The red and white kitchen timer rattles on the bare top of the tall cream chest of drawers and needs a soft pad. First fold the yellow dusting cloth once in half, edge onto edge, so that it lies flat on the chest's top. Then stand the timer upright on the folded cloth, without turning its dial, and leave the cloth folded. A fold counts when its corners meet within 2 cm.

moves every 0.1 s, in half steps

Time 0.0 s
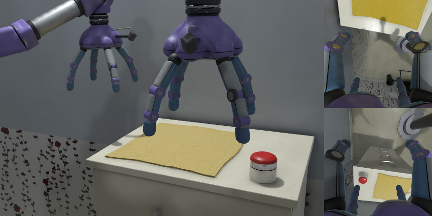C516 R516551405500600500452500588195t500390679i609500679m500609679r391500679 L448559535500600500548500412195t500610679i610500679m500390679r390500679

hold
Rt500509504i495500502m500495502r505500502
Rt500544512i477502509m500477509r523501509
Rt500583508i450504512m499450512r550502512
Rt500609487i439505510m499439510r561503510
Rt500593472i444503503m499443503r557503503
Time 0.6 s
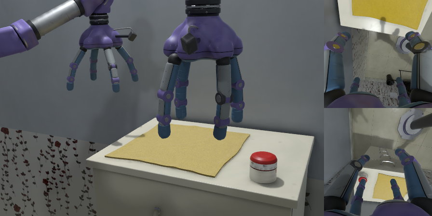C516 R516551405500600500452500588078t500470689i569504691m499569691r431502691 L448559535500600500548500412195t500610679i610500679m500390679r390500679

Rt500554474i466502499m500466499r534502499
Rt500520487i488501499m500489499r511501499
Rt500506495i497500499m500499499r502500499
Rt500495504i494498490m500492490r511499489
Rt500487509i490496469m501491468r509497468
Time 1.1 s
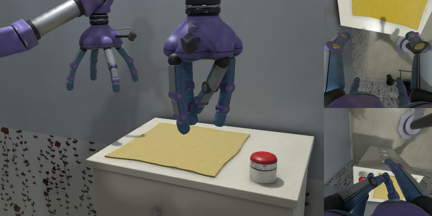C516 R516551405500600500452500588000t500524664i534505689m499535689r466503689 L448559535500600500548500412195t500610679i610500679m500390679r390500679

Rt500481512i497495449m501494449r505497449
Rt500485509i505497456m501505453r491498454
Ri510498472m501499468r489499473
Rt500491505i507500493m500506488
Ri504500496r496499497
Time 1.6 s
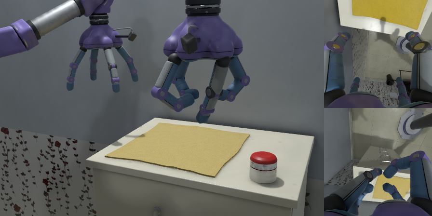C516 R516551405500600500452500588009t500504676i532500634m500533635r467500633 L448559535500600500548500412195t500610679i610500679m500390679r390500679

Rm500499499
Rt500486505m500493502r499500499
Rt500486505
Rt500486505m500493502
Rt500486504m500493502
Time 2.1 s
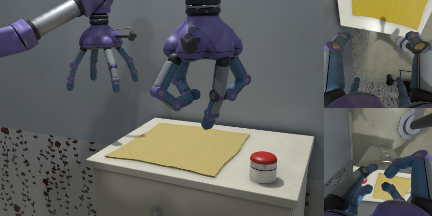C516 R516551405500600500452500588020t500487683i534500632m500527636r466500632 L448559535500600500548500412195t500610679i610500679m500390679r390500679

Rt500486503m500493502
Rt500486503m500493502
Rt500486502m500493501
Rt500486501m500493501
Rm500493501
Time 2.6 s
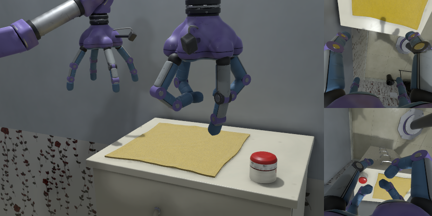C516 R516551405500600500452500588032t500465688i534500632m500517639r466500632 L448559535500600500548500412195t500610679i610500679m500390679r390500679

Rt500498499m500494501
Rt500504498m500496503
Rt500506497m500499504
Rt500506497m500500505
R510502513509496499500t500506497m500501505 L490504518500498500500
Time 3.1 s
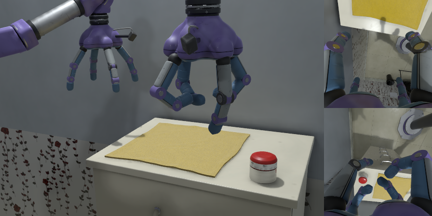C516 R516551405500600500452500588025t500467684i534500632m500512643r466500632 L448559535500600500548500412195t500610679i610500679m500390679r390500679

R523504534523490501500t500506496m500501505 L475508544499492497500
R532506547532488501500t500506496m500501505 L463512560499490497500
R533508549534488502500t500506496m500502505 L462514564499490497500
R533508549535488500500t500505496m500502505 L460512563499490497500
R531508548536488498500m500502505 L457512564499490497500
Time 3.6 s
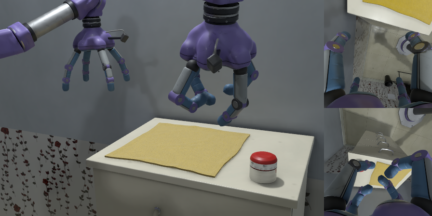C516 R523553417498597525444478580018t500476678i534500632m500514651r466500632 L440562549502600499555498416195t500610679i610500679m500390679r390500679

R530508548538488497500m500502505 L467510547499492497500
R530508548538488497500m500502505 L485504520
R529508545538490497500m500502505
R524510545537490496500m500503505 L500500500502500501500
R523510543539492495500t500500501m500503505
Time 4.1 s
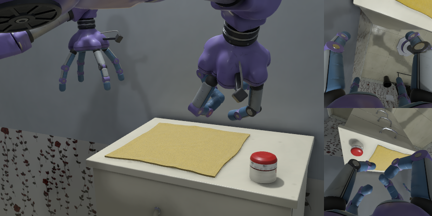C516 R531554430496583555435456562020t500478677i534500632m500517659r466500632 L435563555503600499558498418195t500610679i610500679m500390679r390500679

R520512544539492495500m500503505
R519512541539494495500m500503505
R518512540537496494500m500503505
R514512539537498494500m500504505
R512512538538498492500m500504505
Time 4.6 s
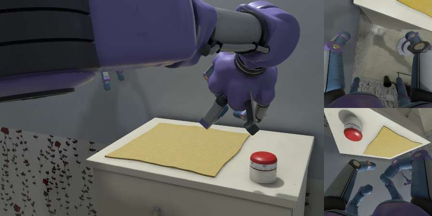C516 R535556442495561579430441541025t500478678i534500632m500523667r466500632 L435563555503600500558498418195t500610679i610500679m500390679r390500679

R510510537539500491500m500504504
R508508536539504491500m500504504
R506508535537506490500m500504504
R505504535535508489500m500504504
R499500532531508489500m500504504
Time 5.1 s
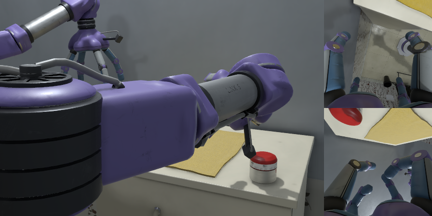C516 R537557451502532595425437523031t500478678i534500633m500529674r466500632 L435563555503600500558498418195t500610679i610500679m500390679r390500679

R497500527526510490500m500504504 L500500500
R497500523521512492500m500505504
R492500523519512491500
R485496529520518489500
R480494535522524485500
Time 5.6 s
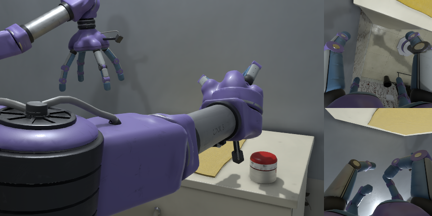C516 R536556458514512598422440518037t500478678i534500632m500535679r466500632 L435563555503600500558498418195t500610679i610500679m500390679r390500679

R475494537517530486500
R472496536512532488500
R473500532504530491500
R475506528498524495500
R477508529491520496500
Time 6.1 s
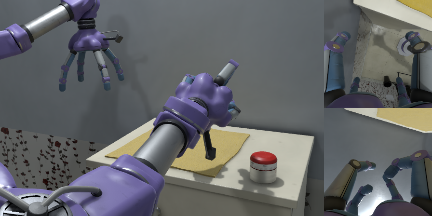C516 R531555466539502592423446534037t500478678i534500632m500535679r466500632 L435563555503600500558498418195t500610679i610500679m500390679r390500679

R475512537485518500500
R475514544480514500500
R480516550478508501500
R481516559475502502500
R482516566474498504500
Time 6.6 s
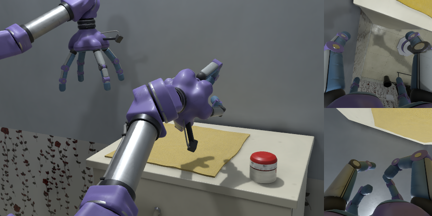C516 R525560478548518586427454550037t500478678i534500632m500535679r466500632 L435563555503600500558498418195t500610679i610500679m500390679r390500679

R482516573472494505500
R486518579470490504500
R487522586467488505500
R490526589465488505500
R488528588465486506500
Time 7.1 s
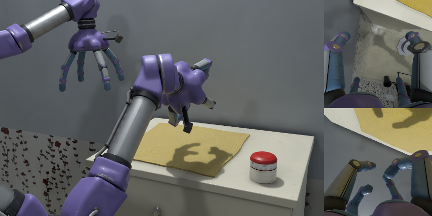C516 R521566500538543582423466554037t500478678i534500632m500535679r466500632 L435563555503600500558498418195t500610679i610500679m500390679r390500679

R490528585465486506500
R489528582465488506500
R485528581463488506500
R482530577463488506500
R479530574465488505500
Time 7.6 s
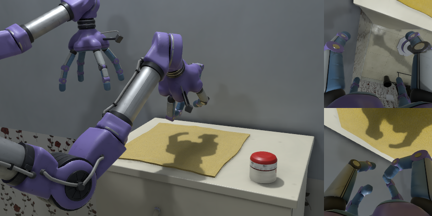C516 R517575521525570567417479552037t500478678i534500632m500535679r466500632 L435563555503600500558498418195t500610679i610500679m500390679r390500679

R476530570465488505500
R474528565466488503500
R473528558469490502500
R470528550471490503500
R468526545473492502500
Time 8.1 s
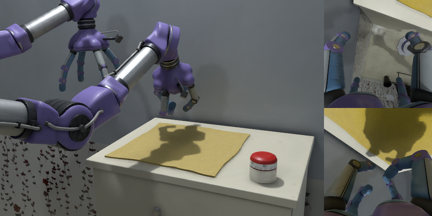C516 R509583537515587546412491546037t500478678i534500632m500535679r466500632 L435563555503600500558498418195t500610679i610500679m500390679r390500679

R466524540478492501500
R463522534481492498500
R468518528484494497500
R478510515490498498500
R494502504
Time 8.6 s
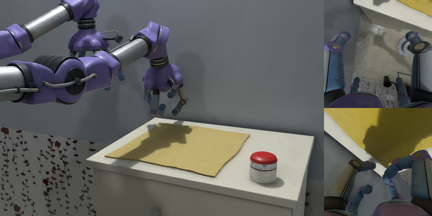C516 R500588545513594532409498542037t500478678i534500632m500535679r466500632 L435563555503600499558498418195t500610679i610500679m500390679r390500679

R501502498500500500500
R502500501
hold
hold
R498518499
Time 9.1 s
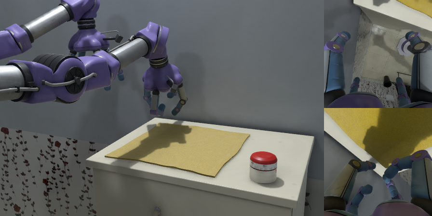C516 R500588545513594532409498542037t500478678i534500632m500535679r466500632 L435563555503600499558498418195t500610679i610500679m500390679r390500679

R498534499
R498542499
R500532500
R498528499
R500526500
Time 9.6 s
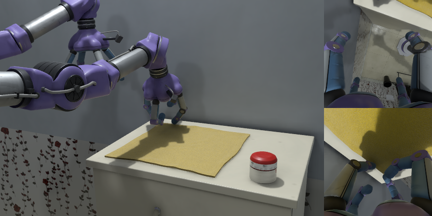C516 R500597545513594532409498542037t500478678i534500632m500535679r466500632 L435563555503600499558498418195t500610679i610500679m500390679r390500679

R500522500
R500518500
R500520500t500499500
hold
hold
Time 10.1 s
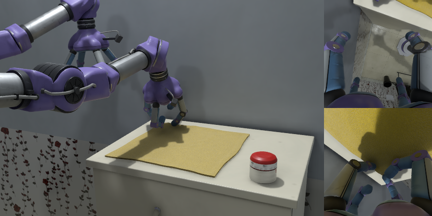C516 R500599545513594532409498542035t500479676i534500632m499534678r466500632 L435563555503600500558498418195t500610679i610500679m500390679r390500679

Rt500507502m501492501
Rt500507503
Rt500509502m501492501
Rt500508500m502492500
Rm502492500
